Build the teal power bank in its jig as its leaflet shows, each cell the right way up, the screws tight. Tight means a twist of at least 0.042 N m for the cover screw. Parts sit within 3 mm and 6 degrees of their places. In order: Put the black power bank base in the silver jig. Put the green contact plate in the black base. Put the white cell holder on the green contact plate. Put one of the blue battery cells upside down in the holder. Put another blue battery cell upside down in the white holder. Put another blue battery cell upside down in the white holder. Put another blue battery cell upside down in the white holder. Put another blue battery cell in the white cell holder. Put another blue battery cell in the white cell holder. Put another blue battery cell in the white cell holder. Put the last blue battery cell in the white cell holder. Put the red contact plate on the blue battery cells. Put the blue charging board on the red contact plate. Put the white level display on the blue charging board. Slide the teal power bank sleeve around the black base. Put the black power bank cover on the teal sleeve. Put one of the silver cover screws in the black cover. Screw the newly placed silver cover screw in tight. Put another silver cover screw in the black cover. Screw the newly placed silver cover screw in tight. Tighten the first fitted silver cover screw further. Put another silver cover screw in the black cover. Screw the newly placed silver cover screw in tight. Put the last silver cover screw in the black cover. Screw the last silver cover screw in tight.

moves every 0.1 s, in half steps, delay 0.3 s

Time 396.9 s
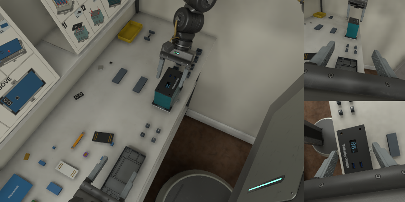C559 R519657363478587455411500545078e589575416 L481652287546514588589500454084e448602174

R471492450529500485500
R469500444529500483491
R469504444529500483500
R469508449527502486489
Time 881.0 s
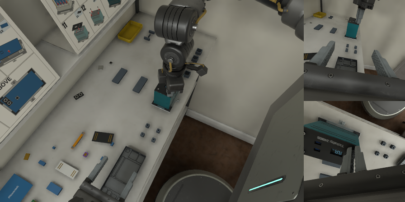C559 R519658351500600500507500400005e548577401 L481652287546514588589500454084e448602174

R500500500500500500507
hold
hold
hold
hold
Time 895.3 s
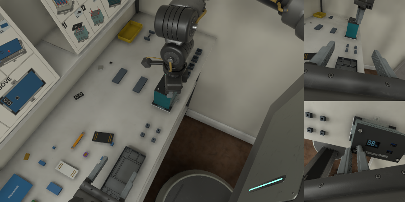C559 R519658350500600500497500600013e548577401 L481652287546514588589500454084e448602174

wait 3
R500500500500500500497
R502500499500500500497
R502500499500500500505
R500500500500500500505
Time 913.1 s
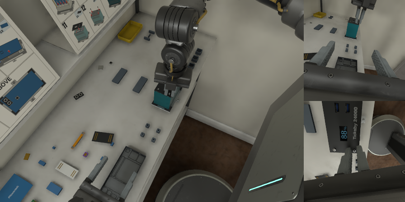C559 R519658351499600501599501484013e548577401 L481652287546514588589500454084e448602174

R500500500500438500500
R501500502500438500500
R501500502500436500500
R500500500500436500500
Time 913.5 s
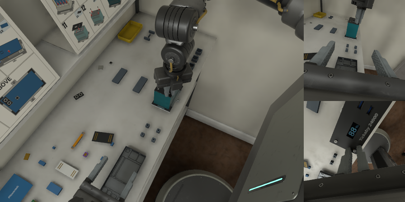C559 R519659351499600500595501530013e548577401 L481652287546514588589500454084e448602174

R502500499500436500500
R502500499500436500500
R502500499500436500500
R500500500500436500500
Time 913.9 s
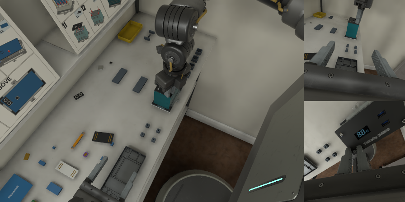C559 R519659351499600500572501569013e549577401 L481652287546514588589500454084e448602174

R500500500500436500500
R500498500500436500500
R500498500500444500500
R500500500500468500500
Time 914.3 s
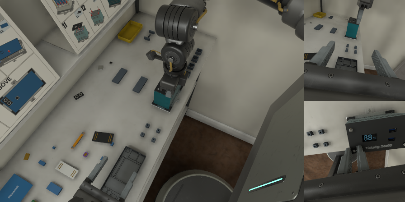C559 R519659351499600499533501594013e549577401 L481652287546514588589500454084e448602174

hold
hold
hold
R499500498
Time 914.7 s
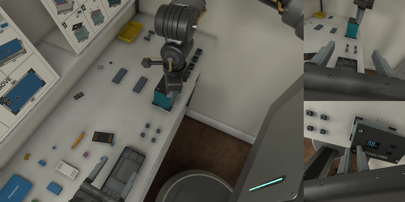C559 R519658351500600499496501600013e549577401 L481652287546514588589500454084e448602174

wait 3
R500498500500500500497
R502498499500500500497
R500500500500500500505
R500500500500500500505
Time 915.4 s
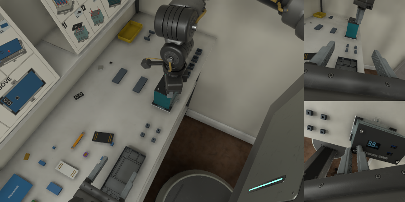C559 R519659350500600499496501600013e549577401 L481652287546514588589500454084e448602174

R500500500500500500505
R501500498498500501505
hold
R500500500
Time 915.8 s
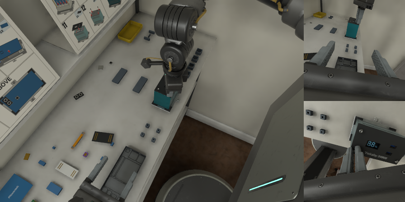C559 R519658351500600499496501600006e548577401 L481652287546514588589500454084e448602174

hold
hold
hold
hold
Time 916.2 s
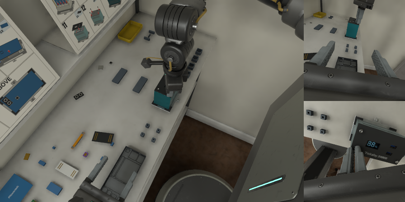C559 R519658351500600499496501600006e549577401 L481652287546514588589500454084e448602174

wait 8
R500500500500508500500
R502500499500536500500
R502500499500562500500
R500500500500572500500
R502500499500574500500
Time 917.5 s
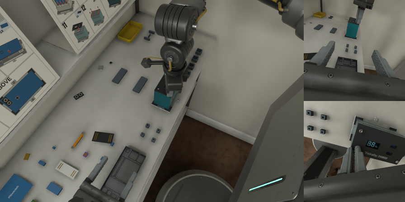C559 R519658351500600498498502600006e549577401 L481652287546514588589500454084e448602174

R502500499500574500500
R500500500500574500500
R500500500500576500500
R500500500500576500500
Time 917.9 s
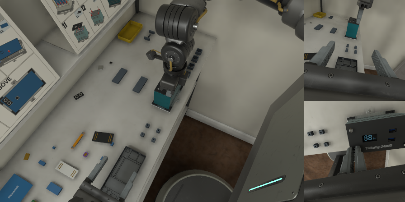C559 R519658351499600499545502589006e549578401 L481652287546514588589500454084e448602174

R500500500500574500500
R500500500500574500500
R500500500500576500500
R500500500500576500500
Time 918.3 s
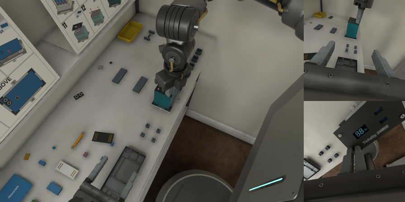C559 R519658351498600500585502553006e549579401 L481652287546514588589500454084e448602174

R502500499500576500500
R502500499500574500500
R499500498500574500500
R499500498499574498500
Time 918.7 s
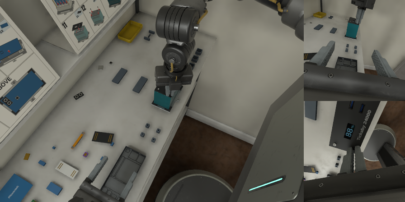C559 R519658351498600501600502502006e548578401 L481652287546514588589500454084e448602174

R499500498500576500500
R500500500500566500500
R500500500498538501500
R500500500498514501500
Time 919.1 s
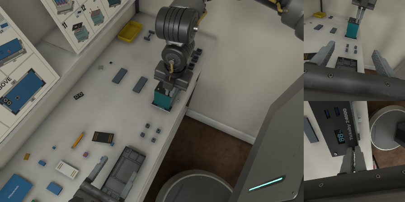C559 R519659351499600502587501450006e547577400 L481652287546514588589500454084e448602174

hold
hold
R500500500500498500515e496490499
R500500500500498500507
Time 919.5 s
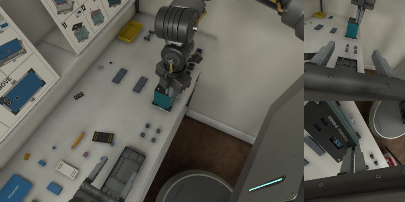C559 R519659351500600501567501426006e548577400 L481652287546514588589500454084e448602174

hold
R500498500500500500495
hold
hold
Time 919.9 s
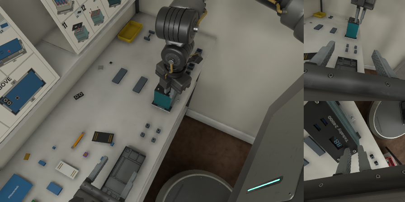C559 R519659351500600501568501426021e547576400 L481652287546514588589500454084e448603173

R500500500500500500497
hold
hold
hold
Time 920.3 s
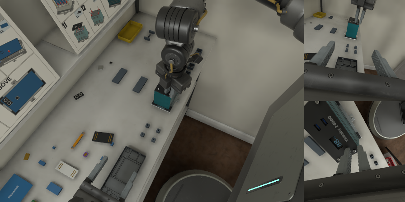C559 R519659351500600501568501426016e547576400 L481652287546514588589500454084e448603173

hold
R500500500500500500488
hold
hold
hold
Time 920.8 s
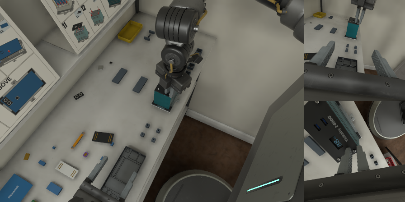C559 R519659351500600501568501426007e547576400 L481652287546514588589500454084e448603173

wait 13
R500500500500504500500
R500500500500516500500
R500500500500526500500
R500500500500532500500
R500500500501532502500
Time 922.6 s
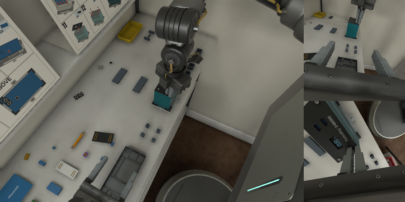C559 R519659351500600501566501425005e547576400 L481652287546514588589500454084e448603173

R500500500501532502500
R500500500500532500500
R500500500500532500500
R500500500500532500500
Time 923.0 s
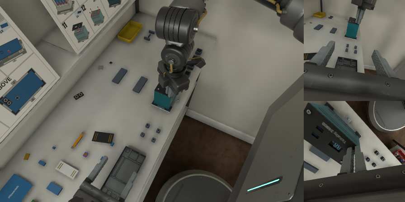C559 R519659351499600501547502412005e547576400 L481652287546514588589500454084e448603173

R500500500500532500500
R500500500500532500500
R500500500501532502500
R500500500501528502500
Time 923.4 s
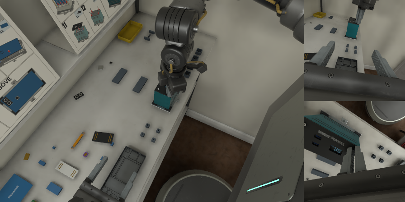C559 R519659351500600501526501403005e547577400 L481652287546514588589500454084e448603173

hold
hold
R500500500500500500514
R500500500500500500507
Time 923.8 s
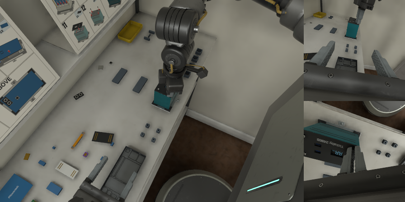C559 R519659351499600502505502400005e547577400 L481652287546514588589500454084e448603173

hold
hold
hold
hold
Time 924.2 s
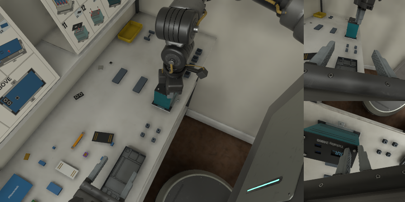C559 R519659351499600502504502400012e547577400 L481652287546514588589500454084e448603173

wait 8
R500500500500492500500
R500500500500470500500
R500500500500448500500
R500500500500436500500
R500500500499436498500
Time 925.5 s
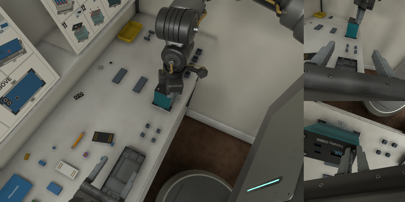C559 R519659351499600502509502400012e547577400 L481652287546514588589500454084e448603173

R502500499501436498500
R500500500502436499500
R500498500500436500500
R500498500500436500500
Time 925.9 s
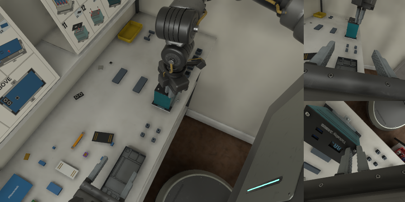C559 R519659351500600501551501414012e547577400 L481652287546514588589500454084e448603173

R500500500500436500500
R500500500500436500500
R500500500501436498500
R500500500501436498500
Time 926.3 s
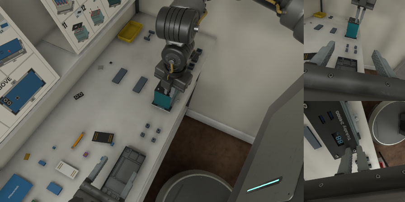C559 R519658351499600502584502446012e547577400 L481652287546514588589500454084e448603173

R500500500500436500500
R502500499500438500500
R502500499500436500500
R500500500500436500500
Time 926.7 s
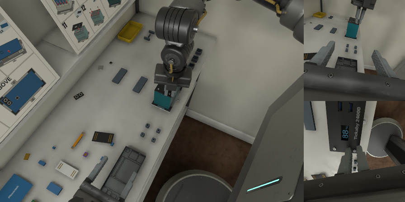C559 R519659351500600502599501490012e547577400 L481652287546514588589500454084e448603173

R500500500500436500500
R500500500501436498500
R500500500501436498500
R500500500500436500500
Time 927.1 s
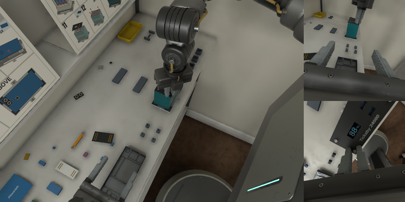C559 R519659351499600501594501535012e548577401 L481652287546514588589500454084e448603173

R500500500500436500500
R500500500500436500500
R500500500500436500500
R500500500500436500500
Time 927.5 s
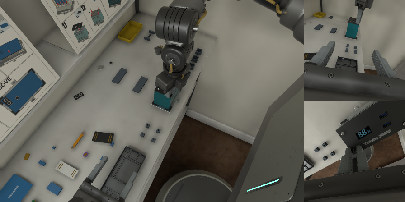C559 R519659351499600501568500573012e547577401 L481652287546514588589500454084e448603173

R500500500499436498500
R500500500501436498500
R500498500502444499500
R500498500500468500500
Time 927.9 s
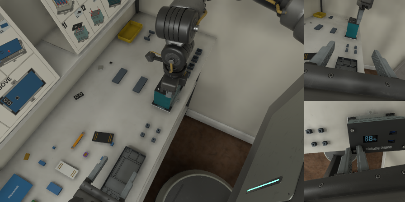C559 R519659351499600501527499596012e548577401 L481652287546514588589500454084e448603173

hold
hold
R502500499500500500500
hold
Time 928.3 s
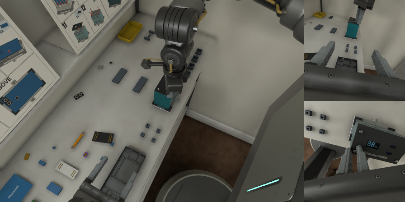C559 R519658351500600501496499600012e547577400 L481652287546514588589500454084e448603173

hold
hold
R500500500500500500488
hold
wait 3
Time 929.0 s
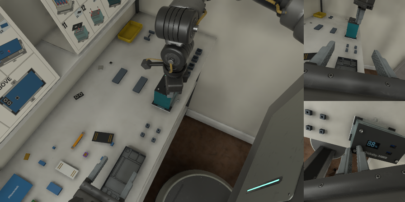C559 R519658351500600501496499600012e547577400 L481652287546514588589500454084e448603173

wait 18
R500500500500510500500
R500500500500540500500
R500500500501568502500
R500500500501580502500
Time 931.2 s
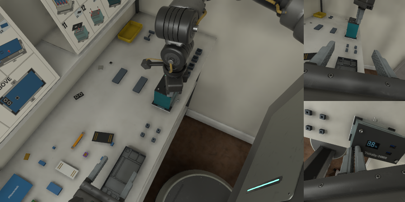C559 R519658351500600501496499600005e547577400 L481652287546514588589500454084e448603173

R500500500499582502500
R500500500499582502500
R500500500500582500500
R500500500500584500500
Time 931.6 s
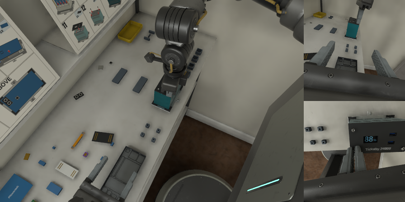C559 R519658351499600501535499593005e547577400 L481652287546514588589500454084e448603173

R500500500500584500500
R500500500501582502500
R500500500501582502500
R500500500499580502500
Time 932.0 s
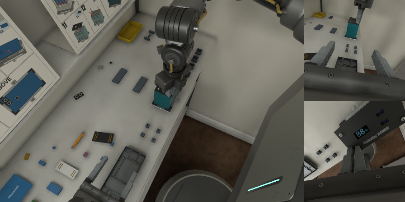C559 R519659351499600501582500557005e547577400 L481652287546514588589500454084e448603173

R500500500499582502500
R502500499498582501500
R502500499500582500500
R500500500500582500500
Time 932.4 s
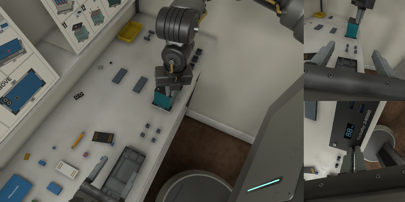C559 R519659351499600502600501501005e547577400 L481652287546514588589500454084e448603173

R499500498501582502500
R499500498499584502500
R500500500499582502500
R500500500498582501500
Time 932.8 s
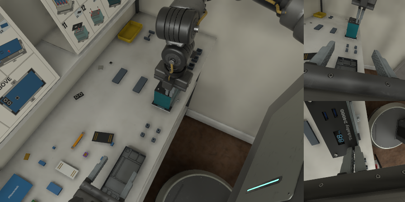C559 R519659351499600502583501445005e547577400 L481652287546514588589500454084e448603173

R502500499500582500500
R500500500500572500500
R500500500500542500500
hold
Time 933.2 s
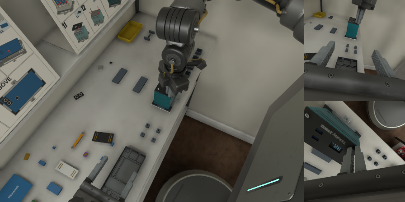C559 R519659351499600502537502407005e547577400 L481652287546514588589500454084e448603173

R500500500501502502500
hold
hold
R500500500500500500514
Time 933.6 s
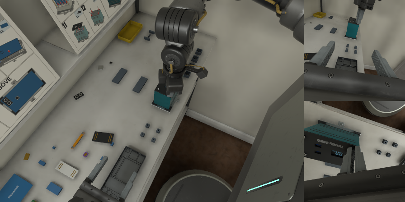C559 R519659351500600502505502400005e547577400 L481652287546514588589500454084e448603173

R500500500500500500507
hold
hold
hold
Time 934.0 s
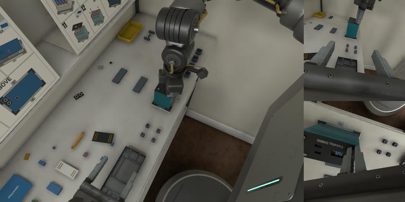C559 R519659351499600502504502400005e547577400 L481652287546514588589500454084e448603173

hold
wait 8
R500500500500492500500
R500500500500470500500
R500500500500448500500
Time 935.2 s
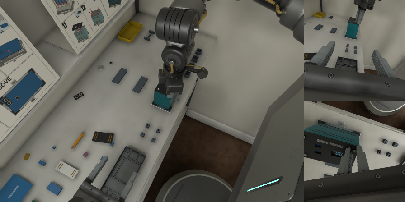C559 R519659351499600502504502400012e547577400 L481652287546514588589500454084e448603173

R500500500499436498500
R500500500499436498500
R500500500502436499500
R500500500502436499500
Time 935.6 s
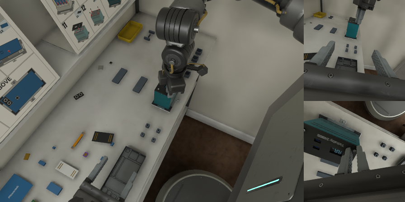C559 R519659351499600502524502403012e547577400 L481652287546514588589500454084e448603173

R500498500500436500500
R500498500500438500500
R502500499500436500500
R502500499501436498500
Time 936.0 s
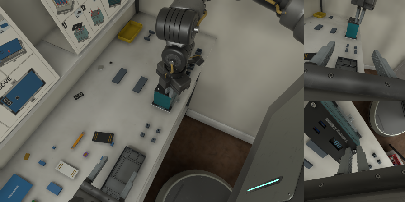C559 R519659351499600502566502425012e547577400 L481652287546514588589500454084e448603173

R500500500501436498500
R498500501500436500500
R500500500500436500500
R502500499500436500500
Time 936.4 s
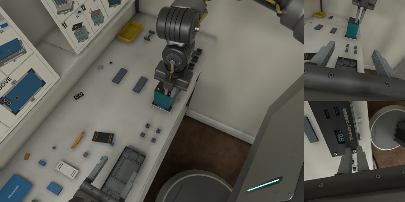C559 R519659351499600502592502462012e547577400 L481652287546514588589500454084e448603173

R502500499499436498500
R500500500499436498500
R500500500500436500500
R500500500500436500500
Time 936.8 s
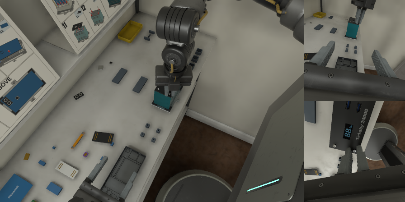C559 R519659351499600501600501507012e548577401 L481652287546514588589500454084e448603173

R500500500502438499500
R500500500502436499500
R499500498500436500500
R500500500500436500500
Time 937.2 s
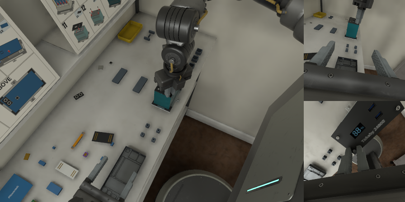C559 R519659351499600501586500551012e548577401 L481652287546514588589500454084e448603173

R500500500499436498500
R500500500499436498500
R500500500500436500500
R500500500500436500500
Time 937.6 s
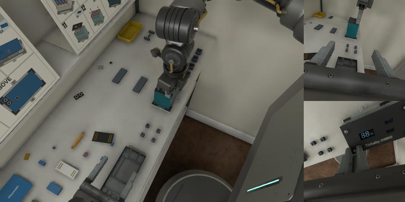C559 R519659350499600501554500584012e548577401 L481652287546514588589500454084e448603173

R500500500502444499500
R500498500500468500500
hold
R501500502500500500500
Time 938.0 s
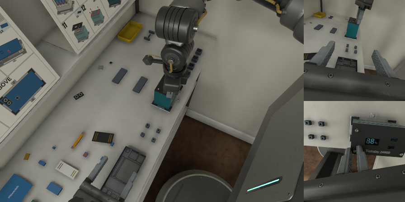C559 R519659351500600500510500600012e548577401 L481652287546514588589500454084e448603173

hold
hold
hold
hold
